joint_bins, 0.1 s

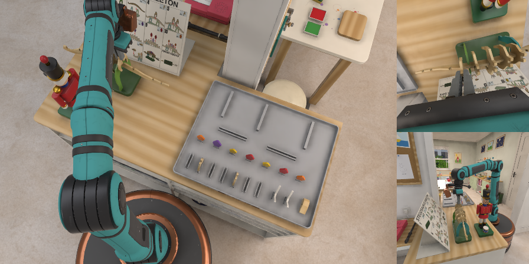R joints -29 3 97 0 79 29, 610 305 212, 0 0 -100, -1 100 0, 5. Base. Camera 135 -189 1146, 32 13 -94, 39 -92 1

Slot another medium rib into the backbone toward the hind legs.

128 128 129 128 127 128 1 128 128 128
